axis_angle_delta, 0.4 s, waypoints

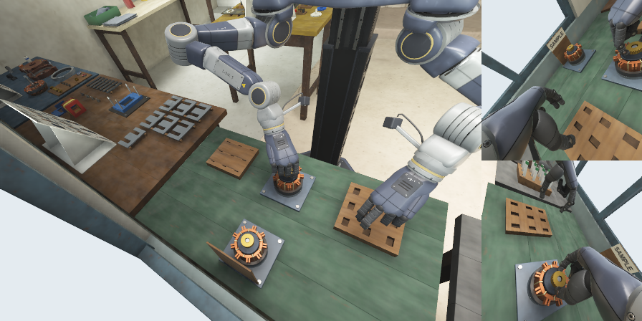R 425 1 894, 0 0 -100, 67 74 0, 14, tips 9 27 124, 21 67 125, 7 44 69, -9 41 62, -21 40 56. L 464 242 922, 0 0 -100, -91 43 0, 64, tips 15 -7 124, 23 -86 125, 6 -86 125, -10 -40 66, -21 -39 60. Base. Camera 780 165 1441, -46 -45 -77, -53 83 -17

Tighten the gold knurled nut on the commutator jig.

right position: 0.0 0.0 0.1; rotation: -0.69 -0.23 -0.68 0.1; gripper: 1.9; thumb: 0.8 -0.5 0.0; index: -0.7 0.5 0.0; middle: 0.0 0.0 -0.1; ring: 0.0 0.0 0.0; little: 0.0 0.0 -0.1
left position: 0.0 0.0 0.0; gripper: 6.4; thumb: 0.0 0.0 0.0; index: 0.0 0.0 0.0; middle: 0.0 0.0 0.0; ring: 0.0 0.0 0.0; little: 0.0 0.0 0.0
base: 0.0 0.0 0.0
